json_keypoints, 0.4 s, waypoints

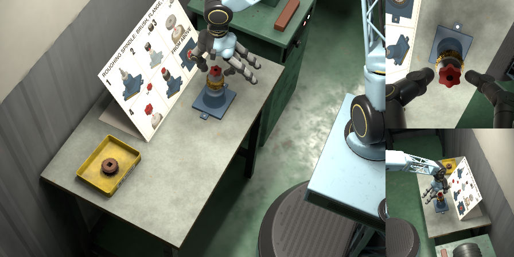R 573 -53 177, 0 0 -100, -98 -21 0, 49, tips 0 -37 176, 30 125 157, 0 35 178, -30 124 157. Camera 135 1018 1656, 23 -48 -85, -90 -43 0
{"arm": {"points": [572.6, -52.6, 297.1, 606.3, -45.3, 177.1, 539.0, -60.0, 177.1], "thumb": [0.0, -37.1, 175.7], "index": [30.3, 124.7, 156.8], "middle": [0.0, 35.1, 178.0], "ring": [-30.3, 124.5, 156.7]}}

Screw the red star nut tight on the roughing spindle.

{"arm": {"points": [572.3, -52.6, 297.0, 602.0, -46.1, 177.1, 543.5, -58.6, 176.9], "thumb": [0.0, -32.1, 175.7], "middle": [0.0, 30.1, 178.0], "ring": [-30.3, 123.9, 157.2]}}
